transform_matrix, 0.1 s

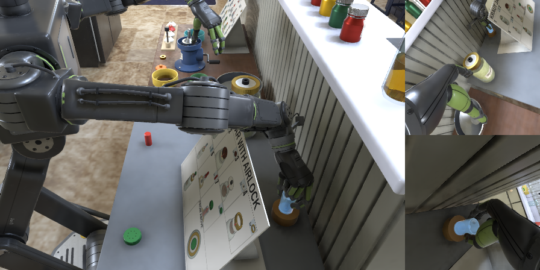R 588 -297 878, -22 -12 -97, 46 -89 0, 30, tips 15 23 124, 24 68 126, 6 67 125, -10 40 62, -21 40 56. L 508 245 1073, 0 0 -100, -53 85 0, 96, tips 15 12 123, 24 -105 125, 6 -106 125, -10 -40 66, -22 -39 60. Base. Camera 228 -754 1540, 20 74 -64, 97 -26 0
right matrix: 0.864 0.455 -0.217 0.588 0.440 -0.890 -0.116 -0.297 -0.245 0.004 -0.969 0.878; gripper: 0.030; thumb: 0.015 0.023 0.124; index: 0.024 0.068 0.126; middle: 0.006 0.067 0.125; ring: -0.010 0.040 0.062; little: -0.021 0.040 0.056
left matrix: -0.847 -0.532 -0.002 0.508 -0.532 0.847 -0.002 0.245 0.002 -0.001 -1.000 1.073; gripper: 0.096; thumb: 0.015 0.012 0.123; index: 0.024 -0.105 0.125; middle: 0.006 -0.106 0.125; ring: -0.010 -0.040 0.066; little: -0.022 -0.039 0.060
base: 0.000 0.000 0.000

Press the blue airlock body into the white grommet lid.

right matrix: 0.864 0.455 -0.216 0.588 0.440 -0.891 -0.115 -0.297 -0.245 0.004 -0.969 0.886; gripper: 0.015; thumb: 0.016 0.044 0.119; index: 0.022 0.056 0.123; middle: 0.006 0.058 0.122; ring: -0.010 0.040 0.059; little: -0.020 0.040 0.054
left matrix: -0.847 -0.532 -0.002 0.508 -0.532 0.847 -0.002 0.245 0.003 -0.001 -1.000 1.073; thumb: 0.015 0.011 0.123; index: 0.024 -0.106 0.125
